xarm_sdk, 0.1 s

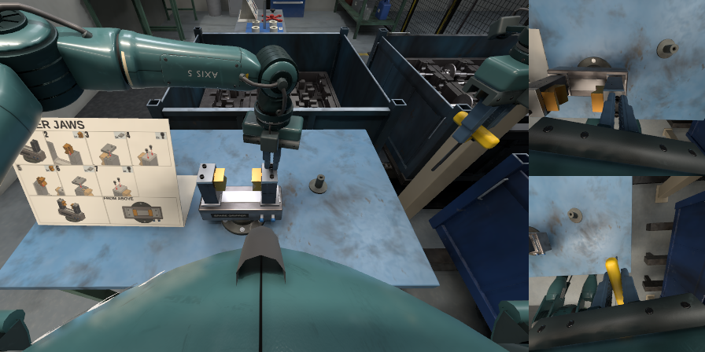R 392 -358 331, 0 0 -100, 17 -99 0, 16. L 441 -21 206, 0 0 -100, -21 -98 0, 8. Base. Head -1 51. Camera 106 -1 570, 63 -1 -77, -1 -100 0
right.set_servo_cartesian([392.2, -357.9, 331.1, 179.8, 0.1, 9.9])
right.set_gripper_position(124)
left.set_servo_cartesian([441.2, -21.4, 206.1, 179.9, 0.2, -12.2])
left.set_gripper_position(64)
base.move(0.0, 0.0, 0.0)
head.move(-0.6, 50.7)

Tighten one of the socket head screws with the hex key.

right.set_servo_cartesian([392.4, -358.0, 331.2, 179.8, 0.1, 9.9])
right.set_gripper_position(0)
left.set_servo_cartesian([441.2, -21.4, 206.1, 180.0, 0.0, -41.5])
left.set_gripper_position(0)
head.move(-0.6, 50.6)
